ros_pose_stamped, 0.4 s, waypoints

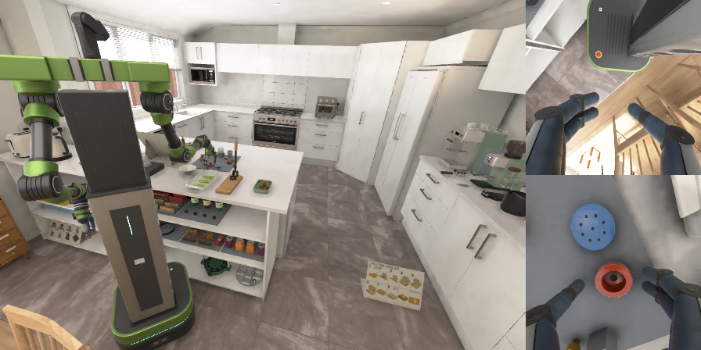R 509 -575 934, 1 0 -100, -47 88 0, 80, tips 0 -49 145, 12 48 146, -12 47 146. L 37 219 834, 0 0 -100, -100 0 0, 40, tips 0 29 145, 12 -28 146, -12 -28 146. Base. Camera -1209 -162 1675, 79 -43 -44, -45 -89 4
right_pose: {position: {x: 0.5086, y: -0.5755, z: 0.9341}, orientation: {x: -0.241, y: 0.971, z: -0.001, w: 0.002}}
right_gripper: {position: 0.0796}
right_thumb: {thumb_x: 0.0000, thumb_y: -0.0491, thumb_z: 0.1453}
right_index: {index_x: 0.0115, index_y: 0.0478, index_z: 0.1463}
right_middle: {middle_x: -0.0115, middle_y: 0.0475, middle_z: 0.1464}
left_pose: {position: {x: 0.0369, y: 0.2188, z: 0.8344}, orientation: {x: -0.708, y: 0.706, z: 0.002, w: 0.001}}
left_gripper: {position: 0.0396}
left_thumb: {thumb_x: 0.0000, thumb_y: 0.0288, thumb_z: 0.1450}
left_index: {index_x: 0.0115, index_y: -0.0279, index_z: 0.1464}
left_middle: {middle_x: -0.0115, middle_y: -0.0279, middle_z: 0.1464}
base: {forward: 0.0000, left: 0.0000, turn_left: 0.000}

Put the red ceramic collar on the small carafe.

right_pose: {position: {x: 0.5081, y: -0.5753, z: 0.9294}, orientation: {x: -0.241, y: 0.971, z: -0.002, w: 0.003}}
right_gripper: {position: 0.0703}
right_thumb: {thumb_x: 0.0000, thumb_y: -0.0441, thumb_z: 0.1453}
right_index: {index_x: 0.0115, index_y: 0.0428, index_z: 0.1463}
right_middle: {middle_x: -0.0115, middle_y: 0.0425, middle_z: 0.1463}
left_pose: {position: {x: 0.0370, y: 0.2187, z: 0.8344}, orientation: {x: -0.708, y: 0.706, z: 0.002, w: 0.001}}
left_gripper: {position: 0.0399}
left_thumb: {thumb_x: 0.0000, thumb_y: 0.0291, thumb_z: 0.1451}
left_index: {index_x: 0.0115, index_y: -0.0273, index_z: 0.1465}
left_middle: {middle_x: -0.0115, middle_y: -0.0273, middle_z: 0.1465}
base: {forward: 0.0001, left: 0.0002, turn_left: 0.000}
